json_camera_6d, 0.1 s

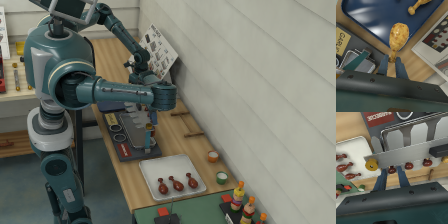R -62 31 1813, 9 78 61, -34 -55 76, 29. L -145 -93 2104, -11 80 59, 71 -36 61, 20. Base. Camera 1209, 9 -82 -56
{"right": {"position": [-0.062, 0.031, 1.813], "rotation": [-0.936, 0.278, -0.216, -0.340, -0.554, 0.760], "gripper": 0.029}, "left": {"position": [-0.145, -0.093, 2.104], "rotation": [-0.698, -0.485, 0.527, 0.708, -0.356, 0.610], "gripper": 0.020}, "base": [0.000, 0.000, 0.000]}

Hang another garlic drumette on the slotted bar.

{"right": {"position": [-0.062, 0.030, 1.813], "rotation": [-0.936, 0.278, -0.218, -0.341, -0.554, 0.759], "gripper": 0.034}, "left": {"position": [-0.107, -0.103, 2.073], "rotation": [-0.947, -0.262, 0.189, 0.304, -0.532, 0.790], "gripper": 0.018}, "base": [0.000, 0.000, 0.000]}
